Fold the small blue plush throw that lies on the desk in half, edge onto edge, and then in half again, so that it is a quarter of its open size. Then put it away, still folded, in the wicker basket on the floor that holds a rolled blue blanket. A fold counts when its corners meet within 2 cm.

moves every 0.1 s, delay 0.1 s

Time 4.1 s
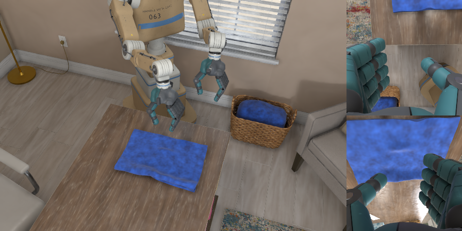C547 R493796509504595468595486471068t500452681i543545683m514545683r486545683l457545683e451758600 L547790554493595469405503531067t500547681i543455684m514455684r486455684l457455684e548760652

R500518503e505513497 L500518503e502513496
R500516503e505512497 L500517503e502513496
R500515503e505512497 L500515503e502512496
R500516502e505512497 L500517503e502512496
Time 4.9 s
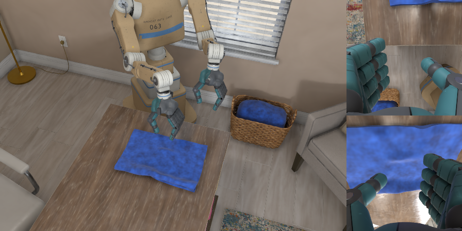C547 R494812509504595468595486471068t500452681i543545683m514545683r486545683l457545683e450776599 L547806554493595468405503531067t500547681i543455684m514455684r486455684l457455684e548778651

R499516502e504514497 L500516503e502514496
R500515502e505513497 L500515502e502514496
R500511502e505513496 L500512502e503512495
R500507503e504510496 L500508503e503509495
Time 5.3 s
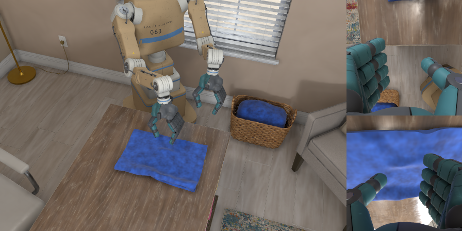C547 R494820509504595468595486471068t500452681i543545683m514545683r486545683l457545683e450786598 L547813554493595468405503531067t500547681i543455684m514455684r486455684l457455684e549787651

R500501502e504502497 Le502501496
L500498502
hold
hold
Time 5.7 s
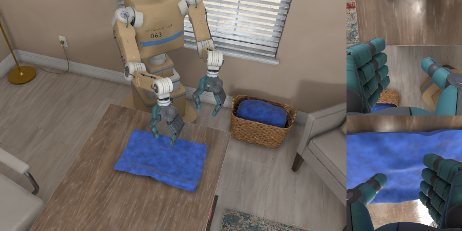C547 R494821509504595468595486471068t500452681i543545683m514545683r486545683l457545683e450787597 L547814554493595468405503531067t500547681i543455684m514455684r486455684l457455684e549789650

hold
R500509502
R500517501
R499518501
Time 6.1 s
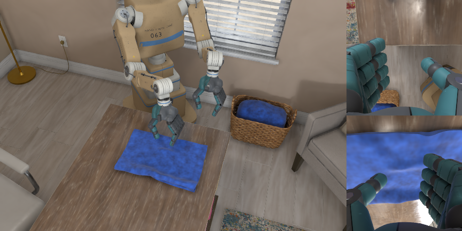C547 R494824509504595468595486471068t500452681i543545683m514545683r486545683l457545683e450789598 L547815554493595468405503531067t500547681i543455684m514455684r486455684l457455684e549789650

R499513501
R500511501
R501511501
R500511502
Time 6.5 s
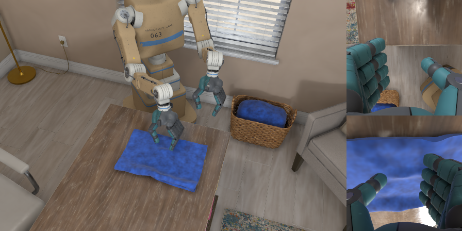C547 R493831508504595468595486471068t500452681i543545683m514545683r486545683l457545683e450791599 L547815554493595468405503531067t500547681i543455684m514455684r486455684l457455684e549789650

R500510504
R503505513
R507500523
R510498531
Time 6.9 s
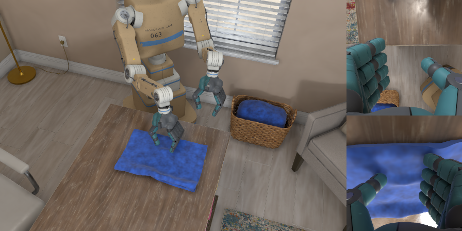C547 R494835511505595468595486471068t500452681i543545683m514545683r486545683l457545683e449797601 L547815554493595469405503531067t500547681i543455684m514455684r486455684l457455684e549789650

R511499534
R512499536
R511499536
R511499536
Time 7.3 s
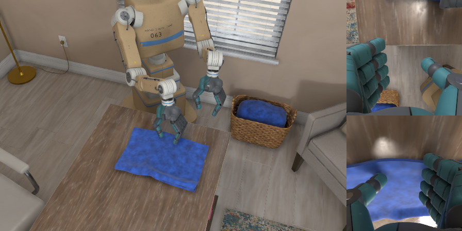C547 R499834526505594467595485472067t500452681i543545683m514545683r486545683l457545683e451808608 L547815554492595469405503531067t500547681i543455684m514455684r486455684l457455684e549789650

R511499535
R510499531
R508499524
R504499514501501501500
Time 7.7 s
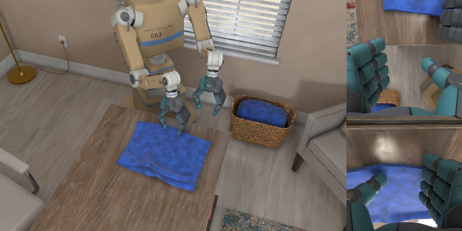C547 R504834539505594467595485471067t500452681i543545683m514545683r486545683l457545683e454815615 L547815555493595468405503531067t500547681i543455684m514455684r486455684l457455684e549789650

hold
Rt500500499
hold
hold
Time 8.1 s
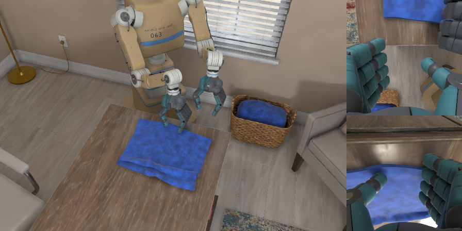C547 R504835541504595468595486471067t500452680i543545683m514545683r486545683l457545683e455815615 L547815554493595468405503531067t500547681i543455684m514455684r486455684l457455684e549789650

hold
R501497502
R501496503t500499500
hold
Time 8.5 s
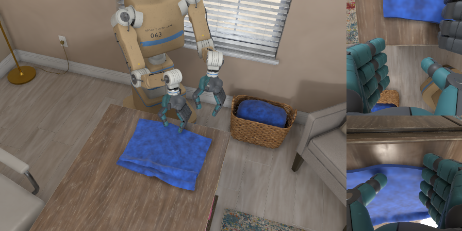C547 R504834541504595468595486471067t500452680i543545683m514545683r486545683l457545683e455815615 L547815554493595468405503531067t500547681i543455684m514455684r486455684l457455684e549789650

Rt500500501
hold
hold
R498492495504500500500
R496485487509500501500
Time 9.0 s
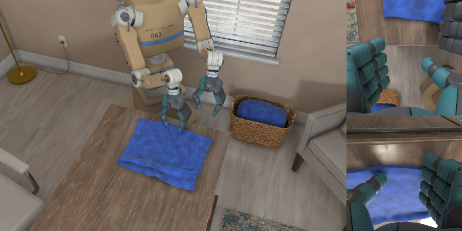C547 R504833541504595470595487470068t500452681i543545683m514545683r486545683l457545683e455813613 L547815555493595468405503531067t500547681i543455684m514455684r486455684l457455684e549789650

R493486479512500501500
R491492476513500501500
R492496479511500500500
R495499485507500500500
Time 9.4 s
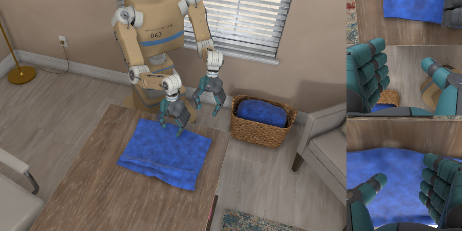C547 R501830531502599489595494469067t500452681i543545683m514545683r486545683l457545683e455795602 L547815554493595468405503531067t500547681i543455684m514455684r486455684l457455684e549789650

R496504491506500500500
R497508495505499499500
R498510498504500499500
R499510502503500500500
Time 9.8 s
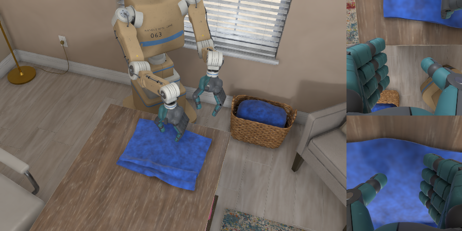C547 R500834527502600498595497468067t500452681i543545683m514545683r486545683l457545683e456786599 L547815554493595468405503531067t500547681i543455684m514455684r486455684l457455684e549789650

R503505511
R505500520500500500500
R506499524
R507499524
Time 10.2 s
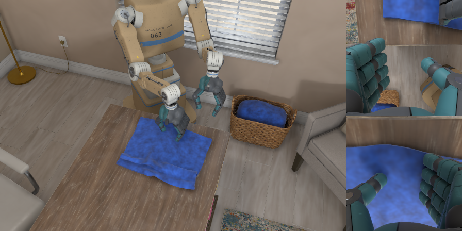C547 R502836533502600499595497468067t500452681i543545683m514545683r486545683l457545683e456793601 L547815554493595468405503531067t500547681i543455684m514455684r486455684l457455684e549789650

R507499523
R506499520
R504499513
hold
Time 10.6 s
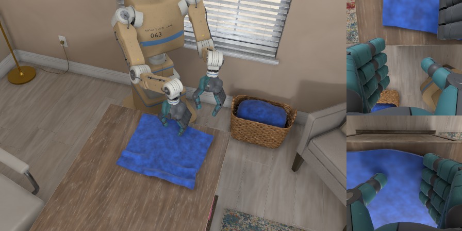C547 R504836541502600499595497469067t500452681i543545683m514545683r486545683l457545683e456799604 L547815554493595468405503531067t500547681i543455684m514455684r486455684l457455684e549789650

hold
Rt500500499
hold
hold
R500501502
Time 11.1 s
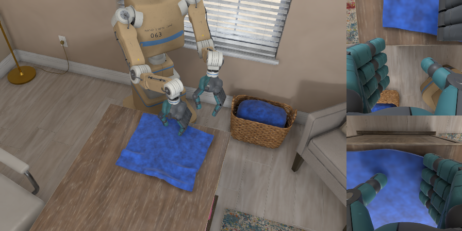C547 R504836541502600499595498468067t500452680i543545683m514545683r486545683l457545683e457798604 L547815554493595468405503531067t500547681i543455684m514455684r486455684l457455684e549789650

R500504502
R500504502t500499500
hold
R501503506501497500500t500499501
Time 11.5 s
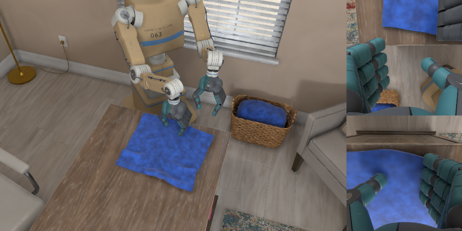C547 R504837541502600499595498469067t500452680i543545683m514545683r486545683l457545683e457798604 L547815555493595468405503531067t500547681i543455684m514455684r486455684l457455684e549789650

R503503510502493500500
R504503512503491501500
R504504512503492501500t500500501
R503504509
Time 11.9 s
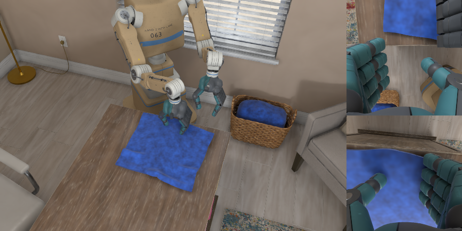C547 R506837544501600502598499479068t500451680i543545683m514545683r486545683l457545683e458798605 L547815554493595468405503531067t500547681i543455684m514455684r486455684l457455684e549789650

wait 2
Rt500501500
R500502503
R499494497500500500500t500502500
R497486489498501500500
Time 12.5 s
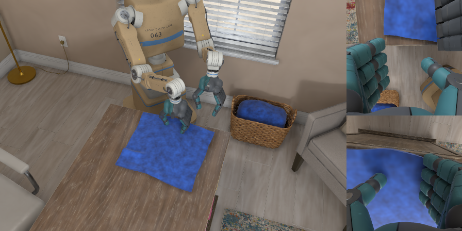C547 R506836543501600502598499480068t500451681i543545683m514545683r486545683l457545683e458798604 L547815554493595468405503531067t500547681i543455684m514455684r486455684l457455684e549789650

R491479478496503499500
R484476473495503499500t500501500
R476477472495503499500
R470480475495504498500t500500499 L497498502
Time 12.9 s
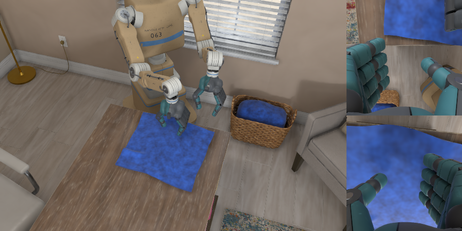C547 R499828532502600496597497476067t500452681i543545683m514545683r486545683l457545683e454790599 L547815554493595468405503531067t500547681i543455684m514455684r486455684l457455684e549789650

R464484480496504498500t500499500 L489500500501500500500
R460486483496503499500t500499500 L478502498
R459487484496503499500 L468504497501500499500
R460488485496503499500 L462505496502499499500
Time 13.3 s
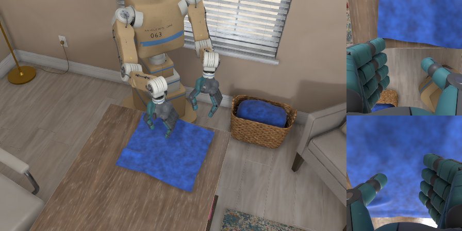C547 R482822523504599490595493471067t500452680i543545683m514545683r486545683l457545683e442789596 L539816553493595470405503531067t500547681i543455684m514455684r486455684l457455684e543788649

R460491487497502500500 L462505496502499499500
R465494491 L474503498501500499500
R481496496499501501500
hold
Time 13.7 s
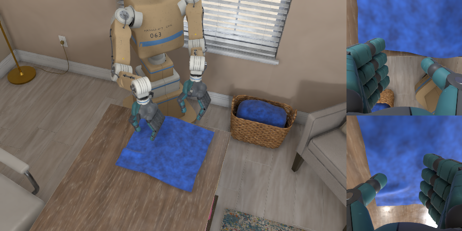C547 R468820518504599487595492469067t500452680i543545683m514545683r486545683l457545683e432788594 L527818551495596472405504530067t500548681i543455684m514455684r486455684l457455684e536785647

hold
R501498503500500500500
hold
hold
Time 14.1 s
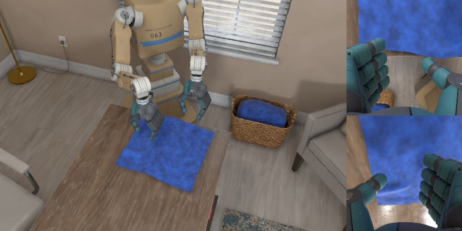C547 R468820518504599487595492469067t500452680i543545683m514545683r486545683l457545683e432788594 L527818551494596472405503531067t500548681i543455684m514455684r486455684l457455684e536786647

R504498503500510499500 L501499505496501502500
R509498504501520498500 L503500509492502504500
R514498506502530497500 L505503512489503506500
R517497508503537497500 L506503513486504507500
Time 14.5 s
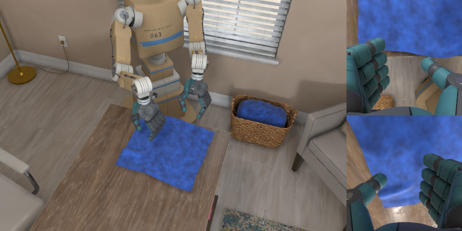C547 R472820519503599488582490444067t500452680i543545683m514545683r486545683l457545683e435788594 L528819554489592462406502533067t500548681i543455684m514455684r486455684l457455684e537797652

R518498508503540497500 L506503514485505508500
R518498508502540496500 L506503514484505508500
R517499508502541496500 L506503514484504508500
R517498508502541497500 L505503514484504508500
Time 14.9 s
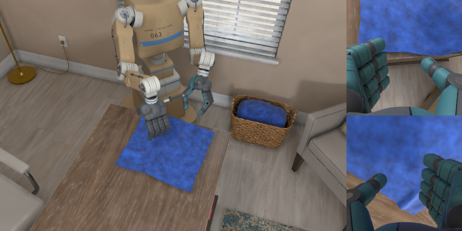C547 R479820521502600491534491406067t500452680i543545683m514545683r486545683l457545683e442786595 L531820559475578443408499539067t500548681i543455684m514455684r486455684l457455684e539816664

R518497508502541497500 L506503513484505508500
R517499508502541497500 L506504513484505509500
R517500508502541497500 L506504513484505509500
R516501509501541498500 L506503514484505508500
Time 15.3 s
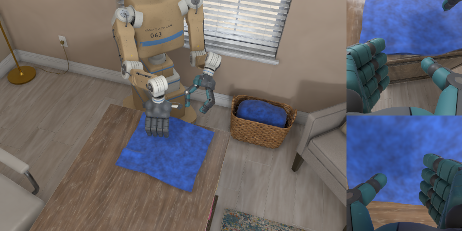C547 R487820524501600494471494404067t500452680i543545683m514545683r486545683l457545683e448784595 L533822564462559428411498546067t500548681i543455684m514455684r486455684l457455684e542829678

R516502511501541499500 L506503513484505508500
R515503511501541499500 L505504513484505509500
R515503511501541498500 L506504512485504509500
R514504511501541499500 L506503511485504508500
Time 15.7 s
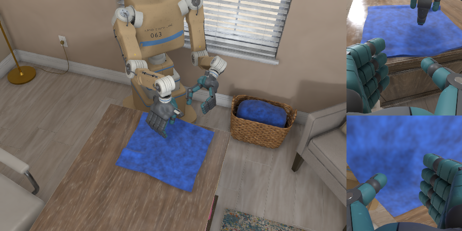C547 R494822528499600496420497440067t500452680i543545683m514545683r486545683l457545683e454784597 L536823569451535420415499552067t500548681i543455684m514455684r486455684l457455684e546837692

R515504512501541499500 L504502509488503506500
R515504512501540500500 L504502507492502505500
R514503511501540500500 L502500504495501503500
R513503510501538500500
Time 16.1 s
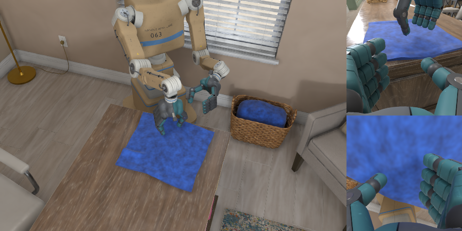C547 R501825532498600499400498498067t500452680i543545683m514545683r486545683l457545683e459783599 L537824571446521418416500555067t500548681i543455684m514455684r486455684l457455684e548840699

R510502508500530500500
R507501507500521500500
R503500505500511500500
hold
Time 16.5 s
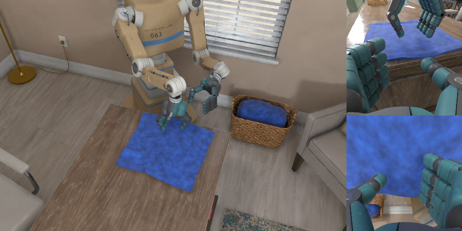C547 R504826534497600501405497532067t500452680i543545683m514545683r486545683l457545683e461783600 L537824571446521418416500555067t500548681i543455684m514455684r486455684l457455684e548840699

hold
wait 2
L500498502
L499496503
hold
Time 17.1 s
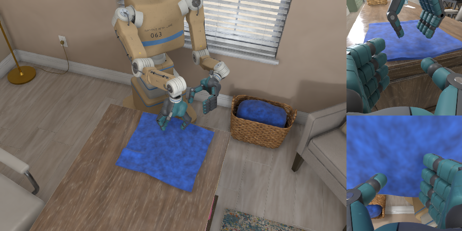C547 R504826534497600501405497532067t500452680i543545683m514545683r486545683l457545683e461783599 L537824571446521418416500555067t500548681i543455684m514455684r486455684l457455684e548840699

hold
hold
R500505507
R501512511
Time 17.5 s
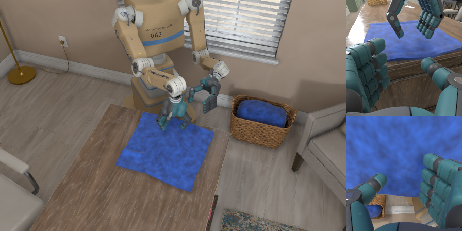C547 R504826534497600501405497532067t500452680i543545683m514545683r486545683l457545683e461784600 L537823571446521418416500555067t500548681i543455684m514455684r486455684l457455684e548840699

R501514512
R501511510
R501510508
R500511507
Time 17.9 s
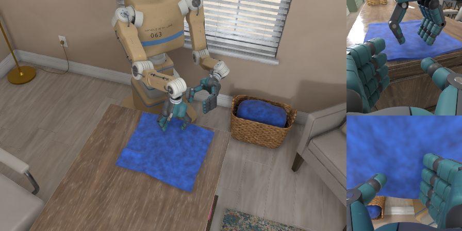C547 R505833538497600501405497532067t500452680i543545683m514545683r486545683l457545683e460791602 L537823571446521418416500555067t500548681i543455684m514455684r486455684l457455684e548840699

R500511506
R500510505
R500505503
hold
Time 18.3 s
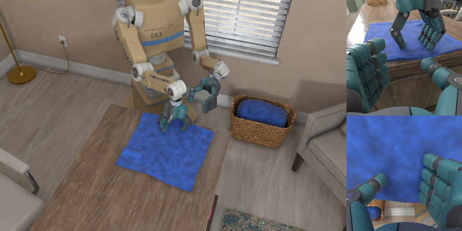C547 R505837539498600500405498532067t500452680i543545683m514545683r486545683l457545683e460794603 L537823572446521418416500555067t500548681i543455684m514455684r486455684l457455684e548840699

hold
Rt500503500i500497500m500497500r500497500l500497500
Rt500505500i500495500m500495500r500495500l500495500
hold
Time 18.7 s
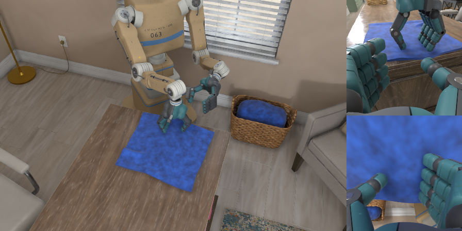C547 R505837539499600500405499532064t500453680i543543683m514543683r486543683l457543683e459794603 L537823571446521418416500555067t500548681i543455684m514455684r486455684l457455684e548840699

Rt500505500i500495500m500495500r500495500l500495500
R499503503t500505500i500495500m500495500r500495500l500495500
Ri500495500m500495500r500495500l500495500
Rt500505500i500495500m500495500r500495500l500495500
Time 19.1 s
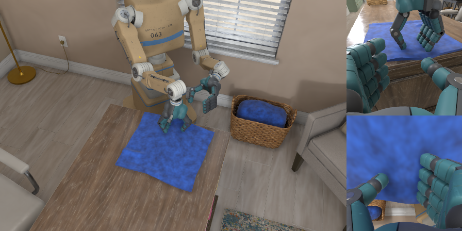C547 R505837539499600500405499532057t500455680i543538683m514538683r486538683l457538683e460794603 L537823572446521418416500555067t500548681i543455684m514455684r486455684l457455684e548840699

Ri500495500m500495500r500495500l500495500
Rt500505500i500495500m500495500r500495500l500495500
Ri500495500m500495500r500495500l500495500
Rt500505500i500495500m500495500r500495500l500495500
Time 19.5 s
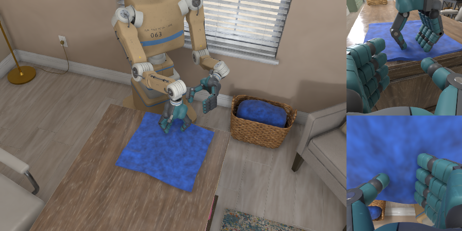C547 R505837539499600500405499532050t500457680i543533683m514533683r486533683l457533683e460794603 L537823572446521418416500555067t500548681i543455684m514455684r486455684l457455684e548840699

Ri500495500m500495500r500495500l500495500
Rt500505500i500495500m500495500r500495500l500495500
Ri500495500m500495500r500495500l500495500
Rt500505500i500495500m500495500r500495500l500495500
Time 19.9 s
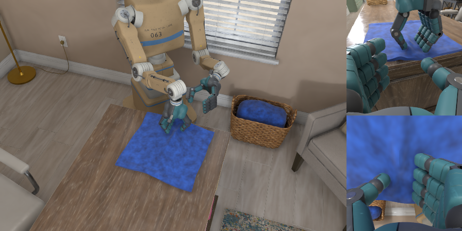C547 R505837539499600500405499532043t500459680i543528683m514528683r486528683l457528683e460794603 L537823572446521418416500555067t500548681i543455684m514455684r486455684l457455684e548840699

Ri500495500m500495500r500495500l500495500
Rt500505500i500495500m500495500r500495500l500495500
Ri500495500m500495500r500495500l500495500
Rt500505500i500495500m500495500r500495500l500495500
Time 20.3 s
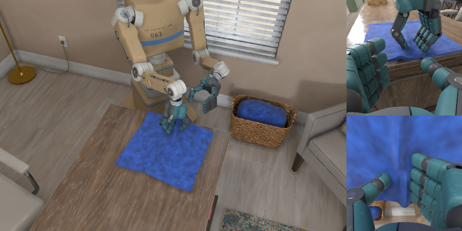C547 R505837539498600500405499532035t500461680i543522684m514522684r486522684l457522684e460794603 L537823572446521418416500555067t500548681i543455684m514455684r486455684l457455684e548840699

Ri500495500m500495500r500495500l500495500
Rt500505500i500495500m500495500r500495500l500495500
Ri500495500m500495500r500495500l500495500
Rt500505500i500495500m500495500r500495500l500495500
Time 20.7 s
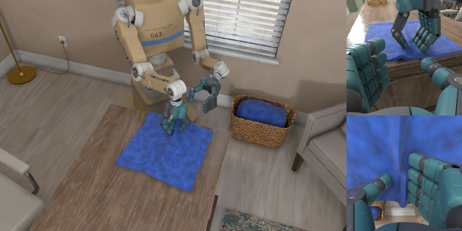C547 R505837539498600500405498532028t500464680i543517684m514517684r486517684l457517684e460794603 L537823572446521418416500555067t500548681i543455684m514455684r486455684l457455684e548840699

Ri500495500m500495500r500495500l500495500
Rt500505500i500495500m500495500r500495500l500495500
Ri500495500m500495500r500495500l500495500
Rt500499500i500494500m500494500r500494500l500494500
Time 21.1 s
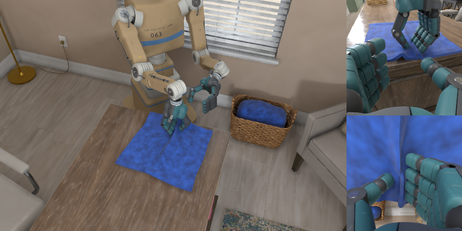C547 R505837539498600500405498532020t500466680i543512684m514512684r486512684l457512684e460794603 L537823572446521418416500555067t500548681i543455684m514455684r486455684l457455684e548840699

Rt500499500i500494500m500494500r500494500l500494500
Ri500494500m500494500r500494500l500494500
Rt500501500i500499499m500499499r500499499l500499499
Rt500510498i500497498m500497498r500497498l500497498
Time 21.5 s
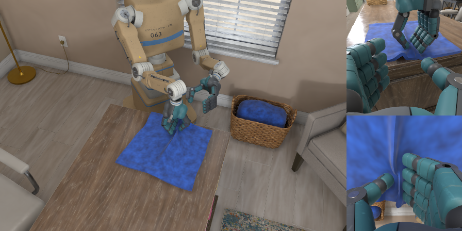C547 R505837539498600500405498532015t500466680i543506684m514506684r486506684l457506684e460794603 L537823572446521418416500555067t500548681i543455684m514455684r486455684l457455684e548840699

Rt500520494i500493496m500493496r500493496l500493496
Rt500526492i500490496m500490496r500490496l500490496
hold
Ri500492497m500492497r500492497l500492497
